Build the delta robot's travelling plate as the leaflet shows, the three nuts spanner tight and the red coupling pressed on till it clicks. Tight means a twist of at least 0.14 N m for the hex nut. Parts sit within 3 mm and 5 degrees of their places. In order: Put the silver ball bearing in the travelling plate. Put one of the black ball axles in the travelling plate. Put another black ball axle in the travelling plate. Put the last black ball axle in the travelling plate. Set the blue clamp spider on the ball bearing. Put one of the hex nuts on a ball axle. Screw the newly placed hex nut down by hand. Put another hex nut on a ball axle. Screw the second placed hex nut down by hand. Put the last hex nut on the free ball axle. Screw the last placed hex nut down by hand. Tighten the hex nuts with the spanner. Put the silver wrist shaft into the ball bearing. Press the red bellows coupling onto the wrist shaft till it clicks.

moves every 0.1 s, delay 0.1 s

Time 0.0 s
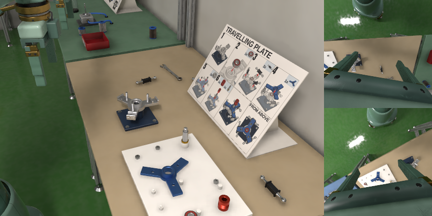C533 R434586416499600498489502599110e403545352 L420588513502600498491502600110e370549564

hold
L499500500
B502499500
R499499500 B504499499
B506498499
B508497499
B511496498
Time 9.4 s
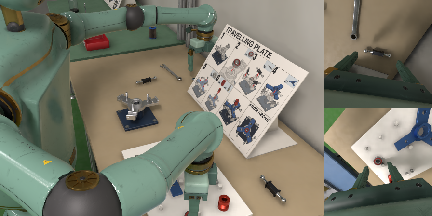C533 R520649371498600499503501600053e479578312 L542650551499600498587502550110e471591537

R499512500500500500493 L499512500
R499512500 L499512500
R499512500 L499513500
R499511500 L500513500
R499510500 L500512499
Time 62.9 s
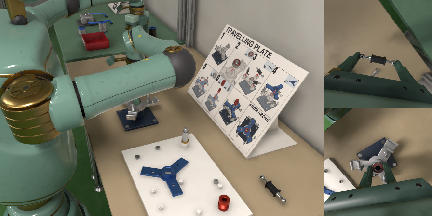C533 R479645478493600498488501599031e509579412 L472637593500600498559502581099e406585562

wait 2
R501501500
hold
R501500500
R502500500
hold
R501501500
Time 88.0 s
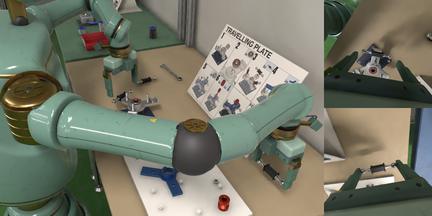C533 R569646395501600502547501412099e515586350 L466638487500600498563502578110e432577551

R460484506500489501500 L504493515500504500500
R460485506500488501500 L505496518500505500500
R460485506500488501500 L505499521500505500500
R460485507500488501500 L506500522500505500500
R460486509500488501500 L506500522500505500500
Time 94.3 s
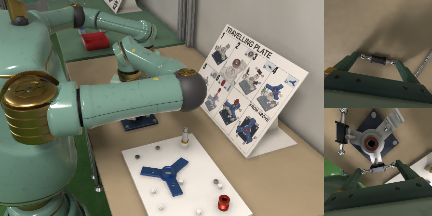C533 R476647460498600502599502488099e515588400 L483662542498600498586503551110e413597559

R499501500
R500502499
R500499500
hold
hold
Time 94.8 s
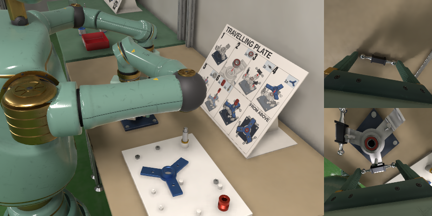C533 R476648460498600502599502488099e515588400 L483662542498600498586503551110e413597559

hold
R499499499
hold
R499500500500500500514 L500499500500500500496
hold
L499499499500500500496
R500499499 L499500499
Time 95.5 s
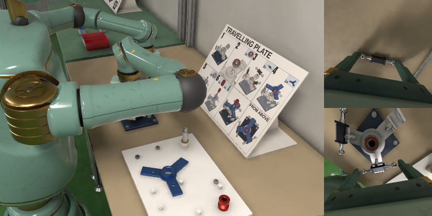C533 R475648460498600502599502488110e514588400 L483661542498600498586503551102e413597559

L500500500500500500496
hold
L500500500500500500496
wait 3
R500496500 L500493500
R500491500 L500486500
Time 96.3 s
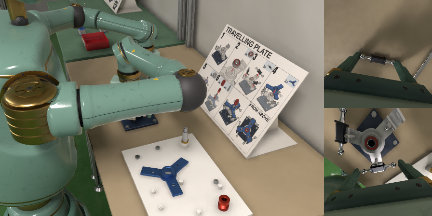C533 R476647460498600502599502488110e515588400 L483661542498600498586503551099e413596559

R499485500 L500476499
R499482499 L499470499
R501481497 L500467497500499500500
R503482495500500500496 L500470495500498500500
R505485491500498500500 L502478490500493500500
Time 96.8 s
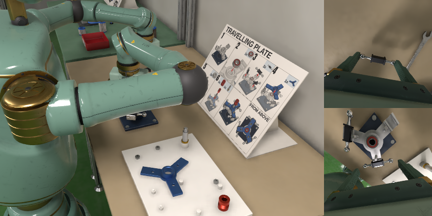C533 R476640460498600502599502488108e515583399 L483648542499600498585502552099e413591560

R506489488500496500496 L502486486500487500500
R508494484500494500500 L503492484500485500500
R510498481500493500496 L504494483500485500500
R512500479499493500500 L503495482500485500500
R512501478499493500496 L503495482500485500500
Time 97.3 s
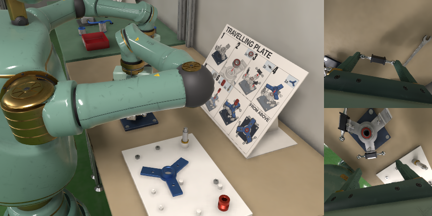C533 R480636452498600502600502498098e517579391 L485642534499600498571502570099e416587559

R512501478500493499500 L503495483499485500500
R511500479500493499496 L503494483499485500500
R511500479500493500500 L503495482500485500500
R511501478499493500496 L503495482500485500500
R512501478499493500500 L503495482500485500500
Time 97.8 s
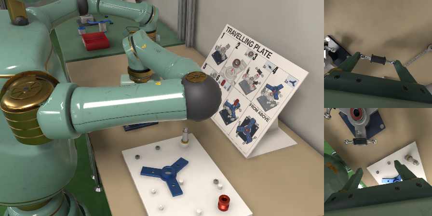C533 R487636441498600502599501511086e518578377 L487640525500600497548502587099e420583557

R512501478500493500496 L503495482500485500500
R512500478500494500500 L503494482500485500500
R512500478500494500496 L503495482500485500500
R512500479500493500500 L503495482500485500500
R511501479500493500496 L503495483500485500500
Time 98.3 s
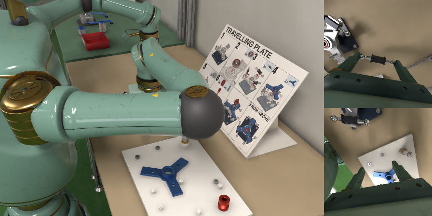C533 R494637429498600502597501523078e517577363 L489638516501600498522502598099e426579554

R511502479499493500500 L503495483500485500500
R511503479499493500496 L503495482499485500500
R511505479500495499500 L503496481500485500500
R510507479500498499496 L503497478500485499500
R509508479 L503499473500486499500
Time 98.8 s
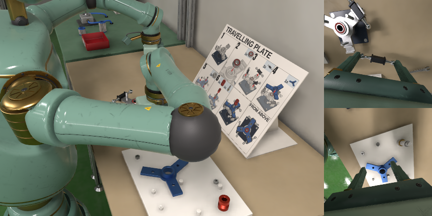C533 R500639417499600501594501534066e513578346 L491636505501600498491502600099e433574550

R508509481500500500496 L503501469500487500500
R508510482 L503504466500488500500
R508510483500500500496 L503504466499489500500
R506508485499500500500 L503504471499491500500
R504506487499500500496 L502503476500492500500
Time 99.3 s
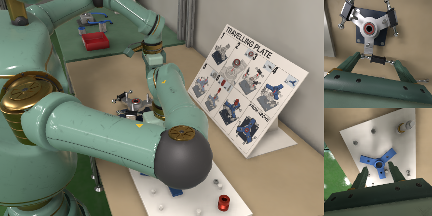C533 R504644408498600501594501534058e509580338 L493637490502600498471502596099e441571543

R504505491 L501502482500494500500
R503504494500500500496 L501501487500496500500
R501501497 L500500493
R500500499500500500497
R499499500
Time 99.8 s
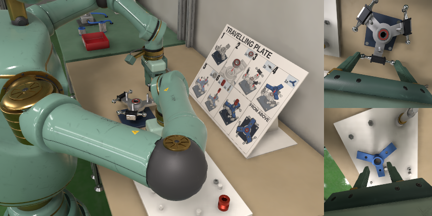C533 R506646405498600501594502534047e507581334 L494638483502600499464502593099e447570537

hold
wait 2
R499502500 L500500500
R499504500 L500502501
R499506499 L501503501500499500500
R499507499 L501503501
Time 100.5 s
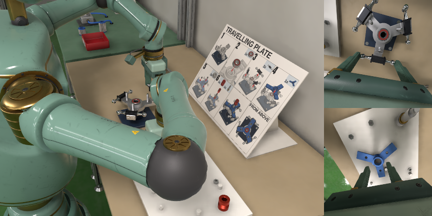C533 R506647405498600501594502534047e507582334 L494639483502600499464502593099e447570537

R499509499500499499500 L501504500
R499511500 L501505500
R499512500500500500500 L500505501
R500511500 L500505501
R499510500 L500505500
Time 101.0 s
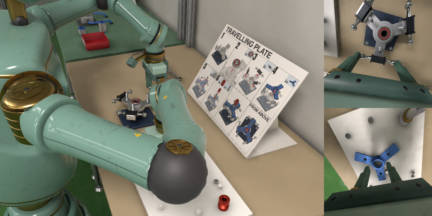C533 R506652405498600501594501535047e507584334 L494642484502600499463502593099e447572537

R499509500 L500505499
R500508500 L499504500
R500507500 L499503500
R500505500
R500503500 L499501499
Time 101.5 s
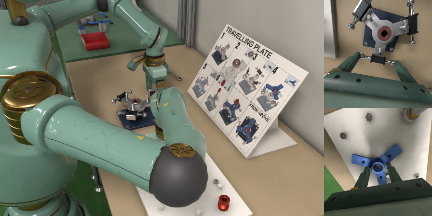C533 R506657405498600501594501535047e508586335 L495644484502600499463502593099e448574537

hold
R499500500
R499500500 L500499500
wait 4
L499500500
L499501500
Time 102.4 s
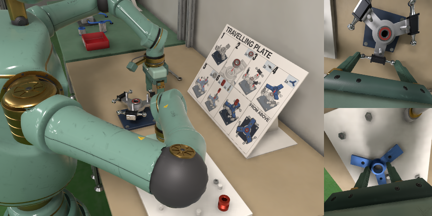C533 R506658405498600501594501535047e508587335 L495645484502600499463502593099e448574537

L499501500
L500501500
L500502500
L500502500
L500502500
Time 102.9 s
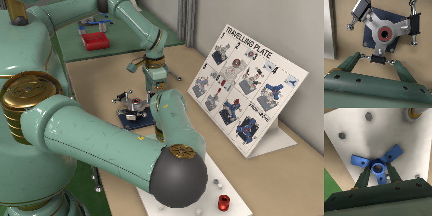C533 R506658405498600501594501535047e508587335 L494646484501600499463502593099e448575537

hold
L500501500
L500502500
L500502500
L500499500
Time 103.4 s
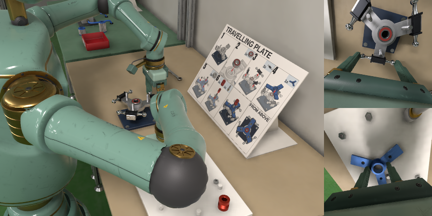C533 R506658405498600501594501535047e508587335 L494647484502600498463502593099e448576537

hold
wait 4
R500500500500500500493 L500500500500500500514
L500500501500500499500
R499499500500500500493
R499499500 L499499500
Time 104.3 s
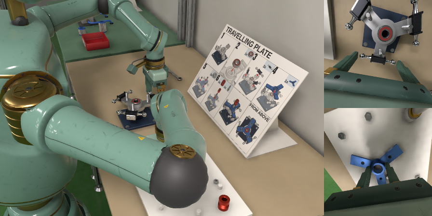C533 R506658405498600501594501535035e508587335 L495647484502600498463502593110e448576537

R500499500500500500493
hold
hold
R499499500
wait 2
R500495500 L499493500
R500490500 L499485500
